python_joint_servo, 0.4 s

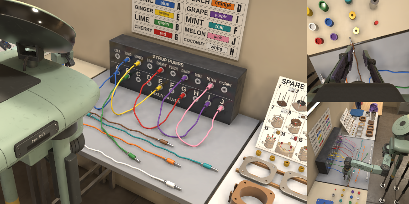R joints -88 106 81 88 -93 -96 -77, 643 413 116, 6 22 -97, 97 -25 0, 28. Torso joints 618. Base. Camera -423 -712 923, 73 43 -52, 53 -85 4
arm.servo_j([-1.534, 1.842, 1.411, 1.540, -1.620, -1.680, -1.338])
arm.gripper.move(0.028)
torso.move(0.618)
base.move(0.000, 0.000, 0.000)

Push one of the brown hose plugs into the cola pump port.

arm.servo_j([-1.572, 1.814, 1.470, 1.576, -1.596, -1.656, -1.514])
torso.move(0.619)
